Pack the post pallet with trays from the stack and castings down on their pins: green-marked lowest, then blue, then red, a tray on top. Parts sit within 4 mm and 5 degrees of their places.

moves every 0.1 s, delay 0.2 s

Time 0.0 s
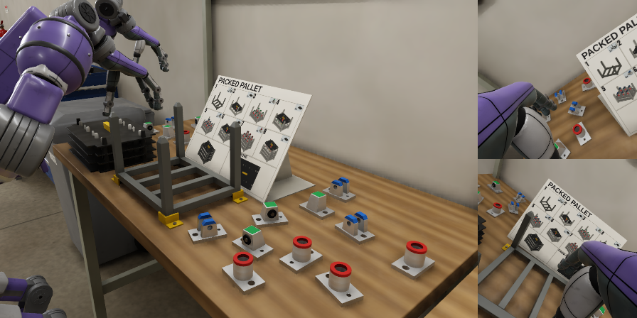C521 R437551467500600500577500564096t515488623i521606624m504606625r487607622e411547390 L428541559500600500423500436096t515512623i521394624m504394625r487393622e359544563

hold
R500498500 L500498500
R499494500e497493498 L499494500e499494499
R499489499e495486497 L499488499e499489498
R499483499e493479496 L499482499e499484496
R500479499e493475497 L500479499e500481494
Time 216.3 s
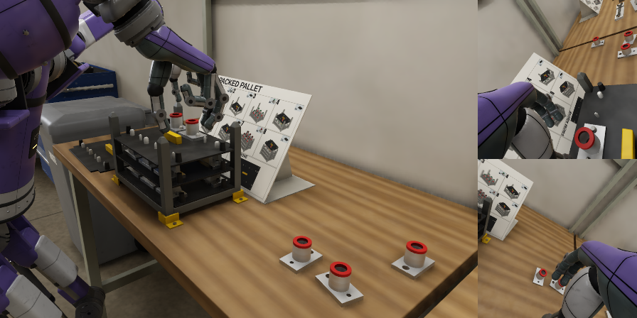C521 R480537384500600500590500544050t515514624i524580626m507579625r490540566e403521338 L467550502502600501401502516051t514486624i524419625m506420625r490458560e409492571

L490512554500498501500t501501500r500501503
L489515552
L489518552501498500500r500500501
L490519551501498500500
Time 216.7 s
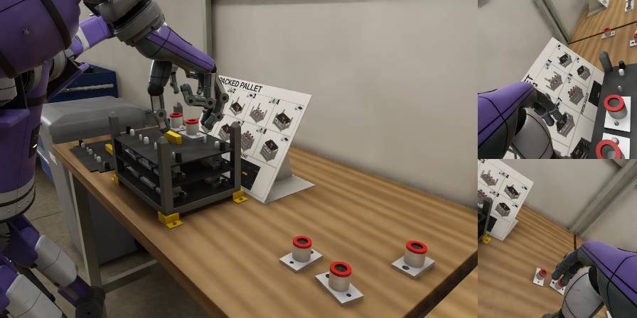C521 R480537384500600500590500544050t515514624i524580626m507579625r490540566e403521338 L463551524501600500401501514054t515487624i524418625m506419625r490460566e391505584

L490519552500498501500
L490519551500498501500
L490519550
L490520550501498500500
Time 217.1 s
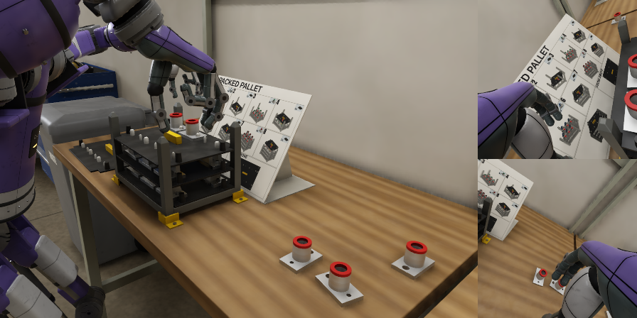C521 R480536384500600500590500544050t515514624i524580626m507579625r490540566e403521338 L458559546501600500401501511054t515488624i524418625m506419625r490460566e373520588

L490522551e473523494
L490525550500498500500
L491528547
L491533542500498501500
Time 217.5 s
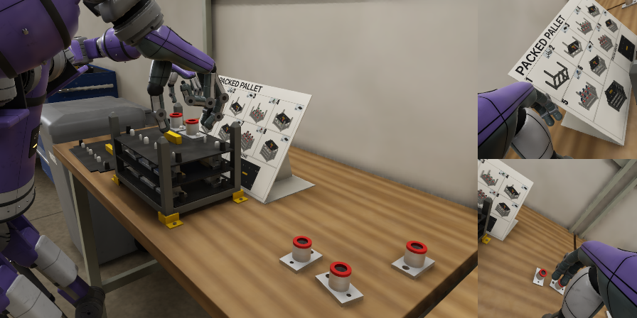C521 R480536384500600500590500544050t515514624i524580626m507579625r490540566e403521338 L454568567501600500400501509054t515488624i524418625m506419625r490460566e359529587

L493538533
L495541524501498500500
L497538514
L499528505
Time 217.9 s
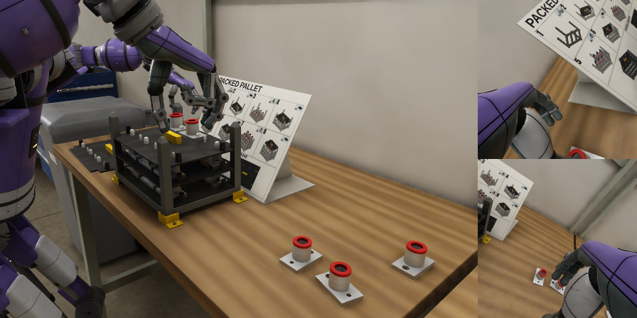C521 R480536384500600500590500544050t515514624i524580626m507579625r490540566e403521338 L451582582500600499400500507054t515488624i524418625m506419625r490460566e353534585

L500516501
hold
hold
hold
